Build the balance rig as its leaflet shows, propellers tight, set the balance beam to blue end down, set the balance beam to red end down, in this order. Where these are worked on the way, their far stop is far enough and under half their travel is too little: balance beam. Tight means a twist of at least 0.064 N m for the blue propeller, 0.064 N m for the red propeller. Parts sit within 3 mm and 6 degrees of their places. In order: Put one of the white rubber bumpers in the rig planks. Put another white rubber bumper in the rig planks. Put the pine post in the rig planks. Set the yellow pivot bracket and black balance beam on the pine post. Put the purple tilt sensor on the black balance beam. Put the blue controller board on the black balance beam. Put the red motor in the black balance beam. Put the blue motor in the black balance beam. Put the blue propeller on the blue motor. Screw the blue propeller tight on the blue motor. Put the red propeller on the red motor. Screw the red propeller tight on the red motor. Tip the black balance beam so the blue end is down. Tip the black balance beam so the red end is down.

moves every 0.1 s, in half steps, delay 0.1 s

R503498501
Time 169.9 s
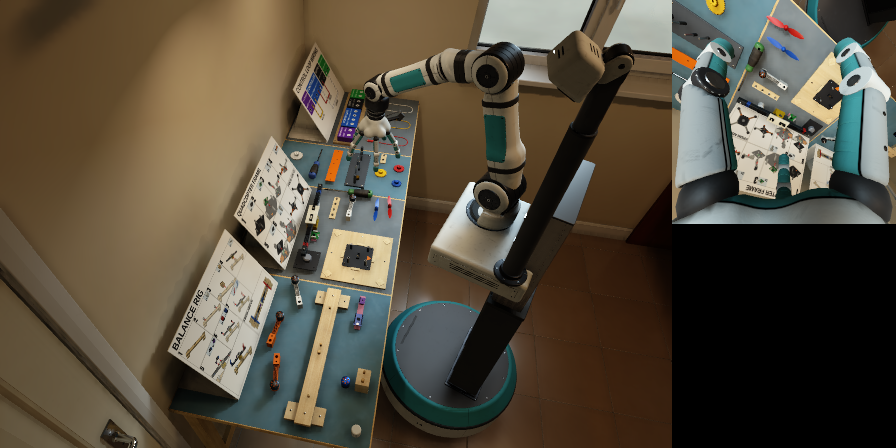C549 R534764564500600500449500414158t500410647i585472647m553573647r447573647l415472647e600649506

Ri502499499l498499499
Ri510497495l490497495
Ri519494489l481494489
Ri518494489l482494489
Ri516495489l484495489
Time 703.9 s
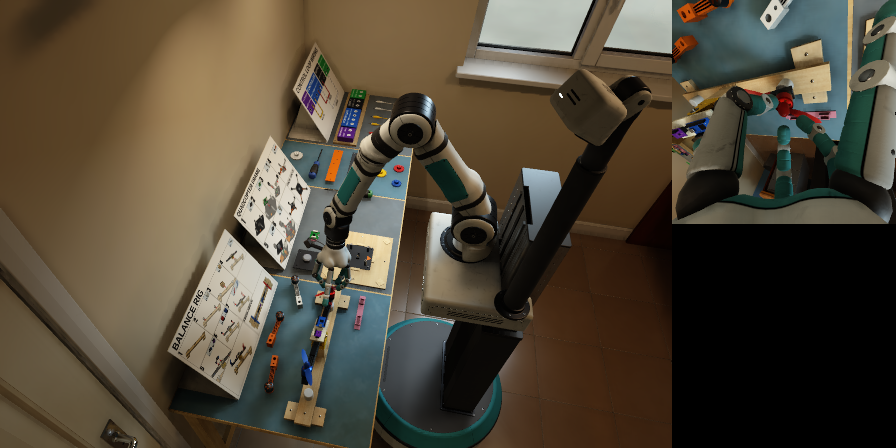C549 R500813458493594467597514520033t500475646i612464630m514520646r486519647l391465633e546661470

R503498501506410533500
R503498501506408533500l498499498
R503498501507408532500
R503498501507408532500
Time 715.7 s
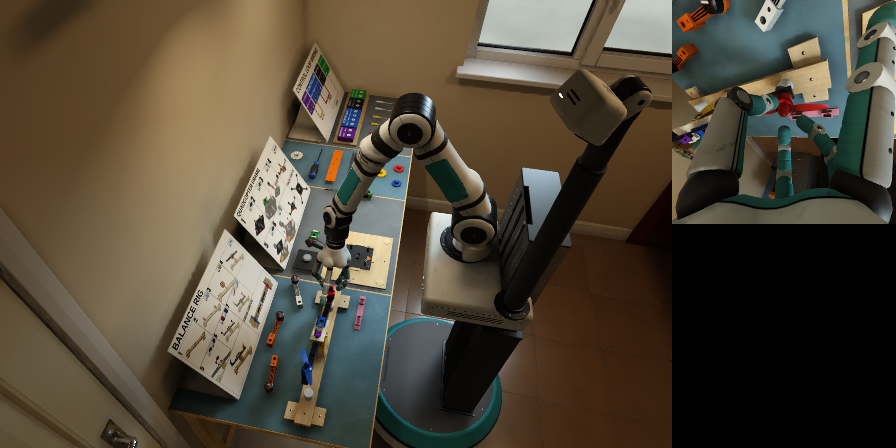C549 R500813458493594467599511512034t500475646i609465633m515520646r486520647l392465633e546661470

R504498503506416530500i502499498
R503498501506414530500
R502498499506414529500
R503500501506416529500i504499496
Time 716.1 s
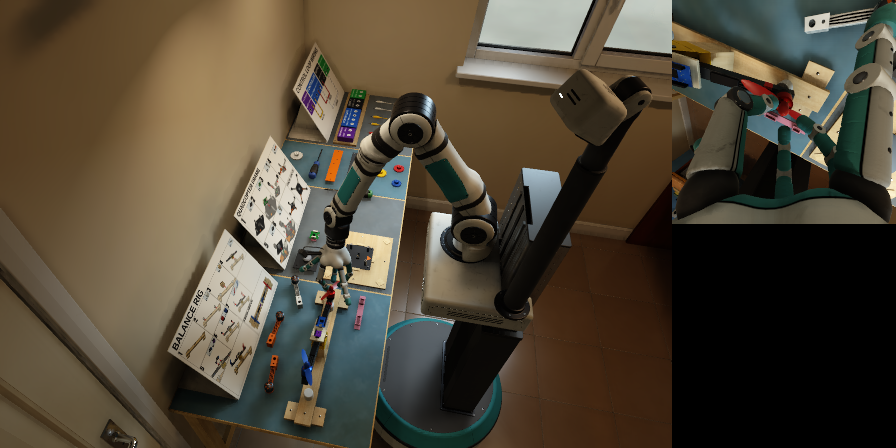C549 R500813458494594467566529570034t500475646i608465634m515520646r486520647l392465633e547661470

R501500502505416531500
R503498501505414531500
R503498501506414530500i505498496
R503498501506414530500
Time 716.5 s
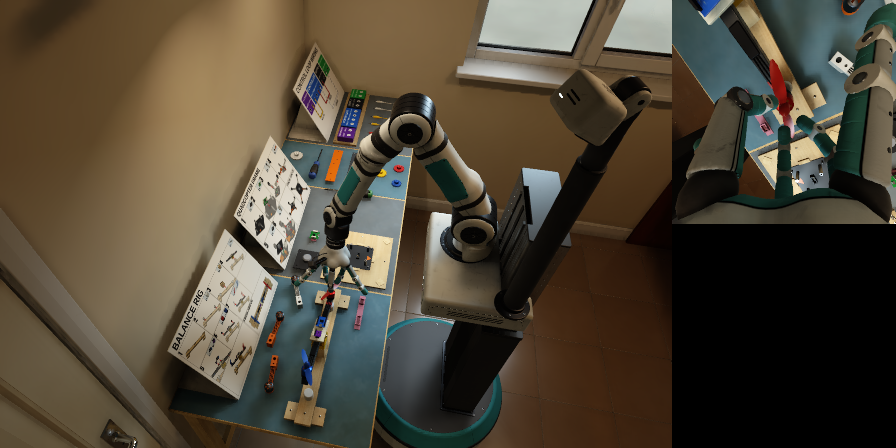C549 R500813458494594467502533594034t500475646i608465634m515520646r486520647l392465633e546661470

R500498500506414529500
R500498500506416529500
R501500502505416531500
R502500504505416531500
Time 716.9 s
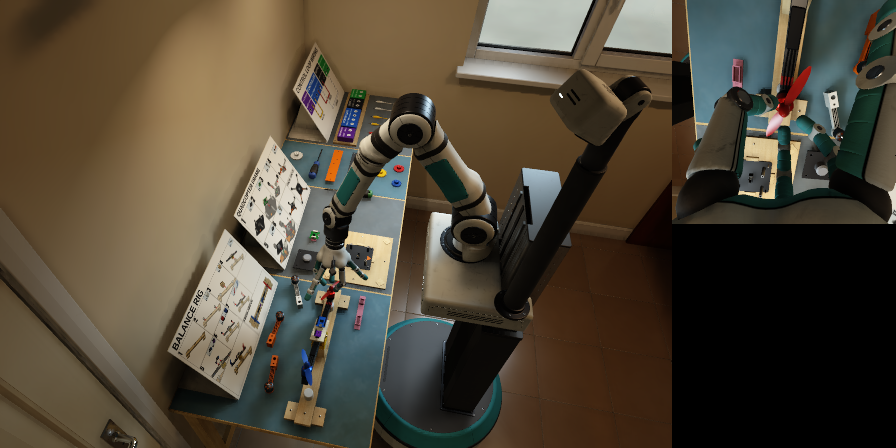C549 R500813458494594467438522575034t500475646i612463629m515520646r486520647l392465633e546661470

R504498503506426526500
R503496501504440521500
R502498499503456514500
R503500501503468510500
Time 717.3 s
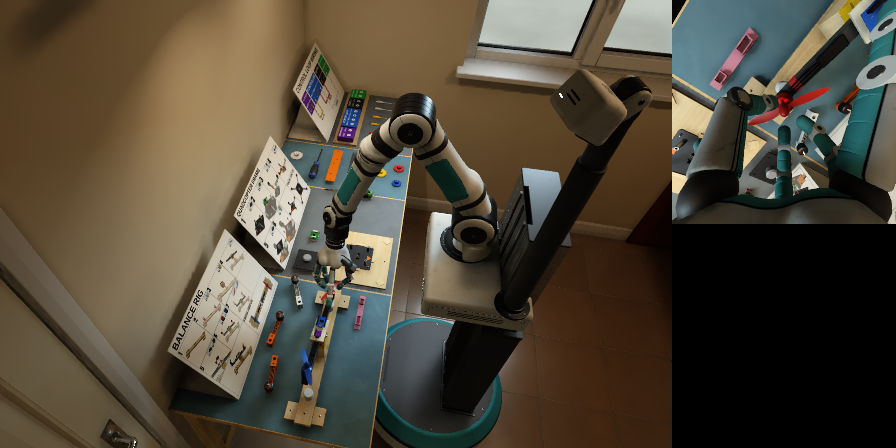C549 R500813458494594467406506534034t500475646i613463629m515520646r486520647l392465633e546661470

R504502500501482506500
R503506501
R502508499
R501508497
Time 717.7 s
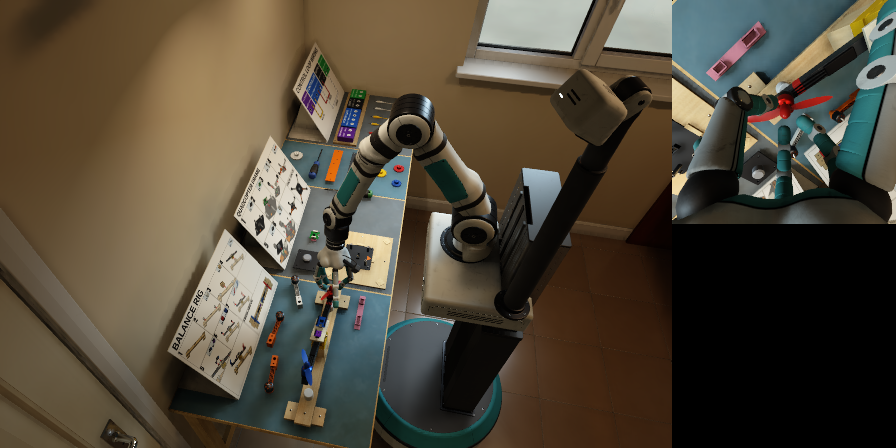C549 R500814458494594467403502523034t500475646i613463629m515520646r486520647l392465633e546662470

R500508496
R501506497
R502502499
R503500501
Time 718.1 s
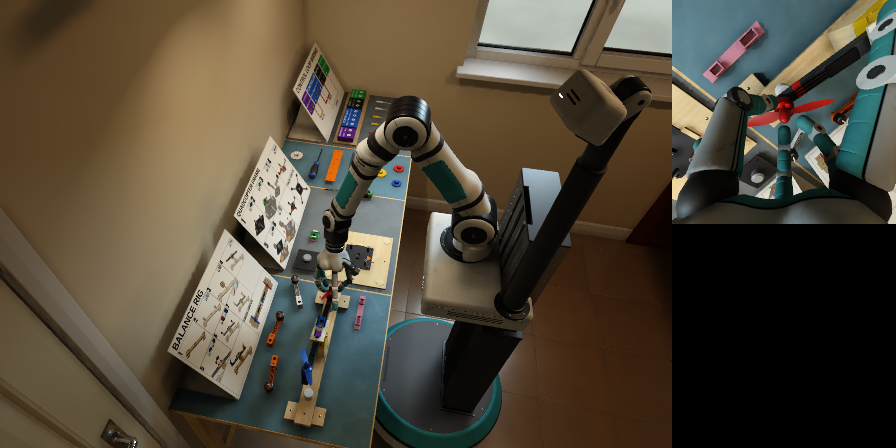C549 R500816457494594467403502523034t500475646i613463629m515520646r486520647l392465633e544663470

R503500501
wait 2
Rt500501500m499499500r501498499l496498496
Rt500504500m497497500r503495499
Rr503495500
Rt500504500m498496500
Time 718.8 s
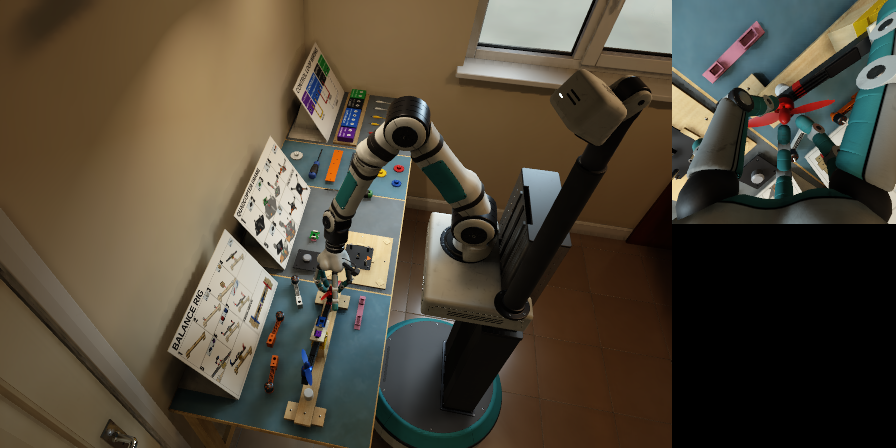C549 R500816457494594467403502523029t500478646i613463629m513519646r487518646l391464632e544663470

Rt500504500m498496500r503496500
Rt500504500m498496500r503496500
Rt500504501m497496500r503496500
Rt500504501m497496500r503496500
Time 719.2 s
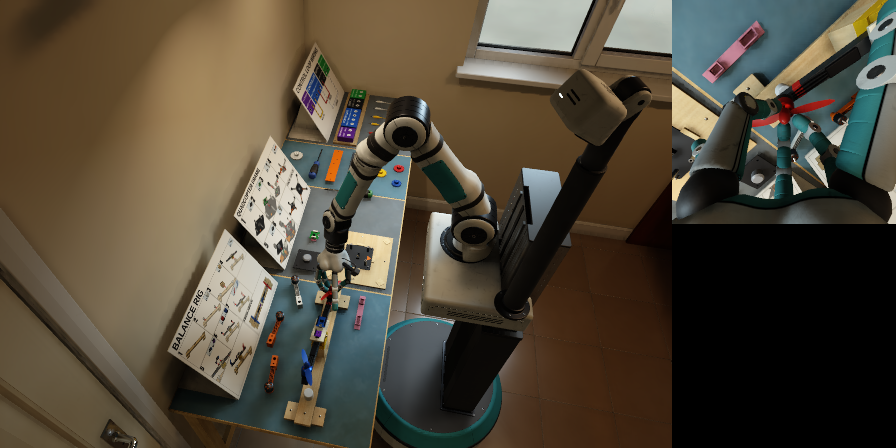C549 R500816457494594467403502523019t500482646i613463629m511515647r490513647l390464632e544663470

Rt500505500m497495500r503495500
Rt500506500m497495500r502497500
Rt500506499m496494499r500499499
Rt500501499
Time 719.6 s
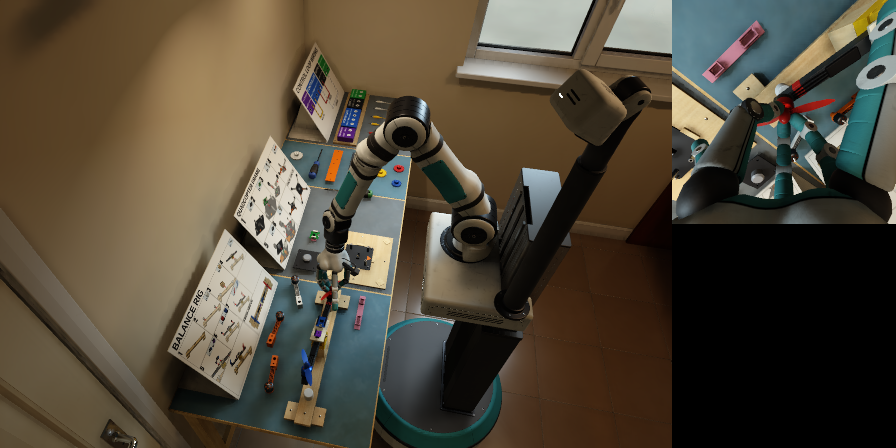C549 R500816457494594467403502523012t500487648i613463629m509512648r492511648l390464632e544663470

Rt500509494i498501502m495492494r507491494l498500498
Rt500516490i494502505m491486490r511485491l501501501
Rt500517490r511486491l505502504
Ri494502505l506502505
Ri494502505r509487491l505502504
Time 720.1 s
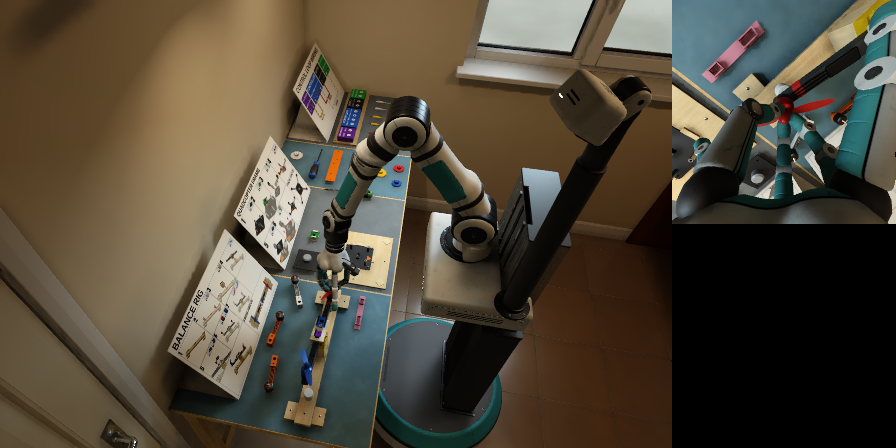C549 R500816457494594467403502523010t500488647i608465633m507511648r493510647l393465635e544663470

Rt500515491i494502505l503501502
Ri494502504
Ri494502504
Ri494502504
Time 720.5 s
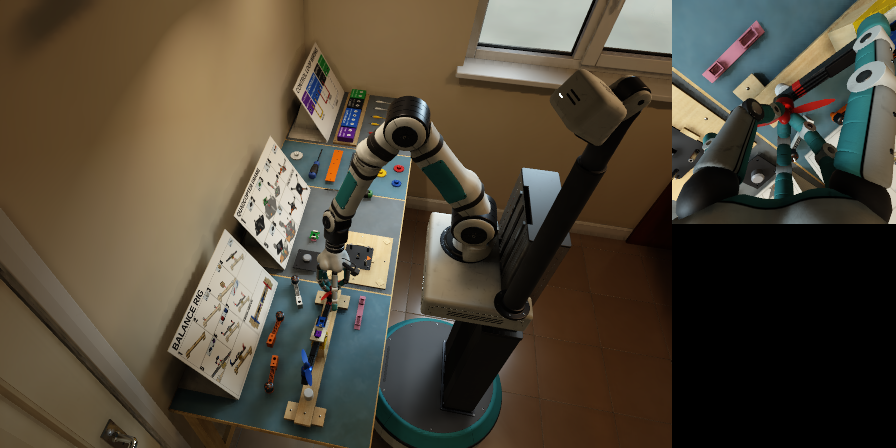C549 R500816457494594467403502523010t500488647i602467638m507511648r493510647l402468641e544663470

Ri493502504l498499498
R503500501i493502504
R503502501500502500500
R503500501498512496500i496502502
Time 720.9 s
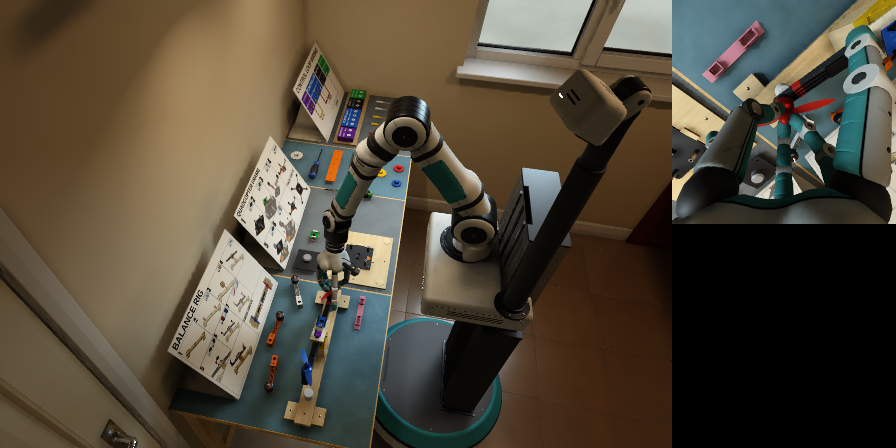C549 R500816457494594467403502523010t500488647i594469643m507511648r493510647l404469643e544663470

R503500501498522492500t500516490m491486490r509486491
R503500501498534487500t500518488i497501501m489485488r510484489
R503500501496546484500t500516490m490486490r509486491
R502500499495552482500t500518488m489485489r509485489
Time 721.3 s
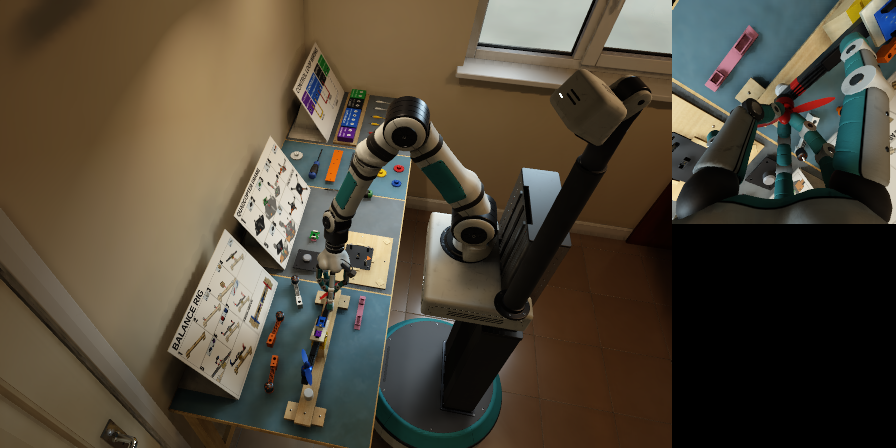C549 R500816457494594467408508539009t500488647i590471645m508511647r493510647l405469643e543664470

R502500499495552482500t500520487m489484488r511483488
R503500501497550481500t500521486m488483487r511482487
R503498501497550481500
R502498499496550484500
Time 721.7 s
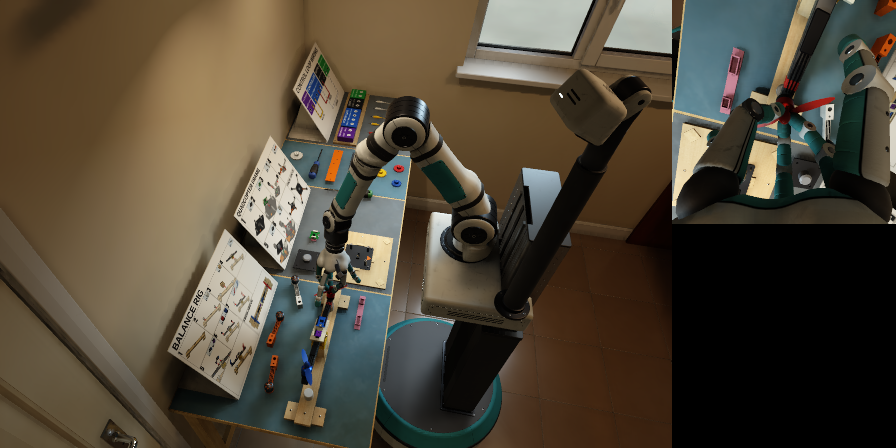C549 R500816457494594467432520571009t500488647i589471645m508510647r493510647l405469643e543664470

R503500501496552484500
R503500501495552482500
R501500502495550482500
R501500502495550482500
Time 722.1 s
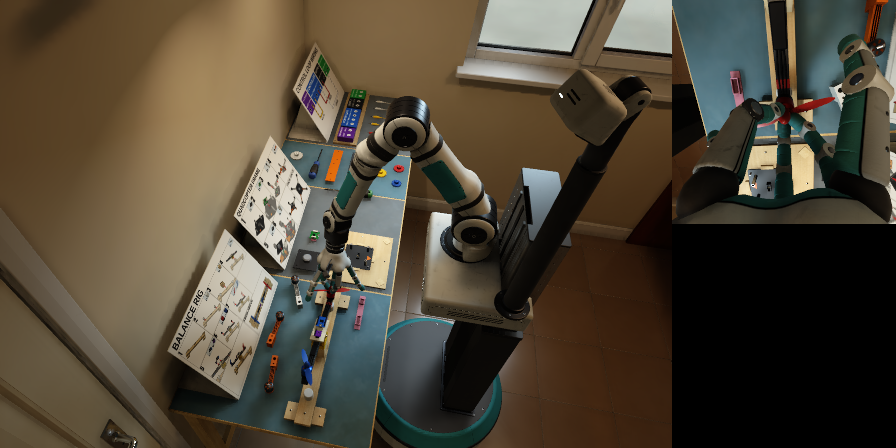C549 R500816457494594467468530590009t500488647i589471645m507510647r493510647l405469643e543664470

R503500501497552481500
R501500502497552481500
R501500502496550484500
R501500502497544486500m486485487r509482488
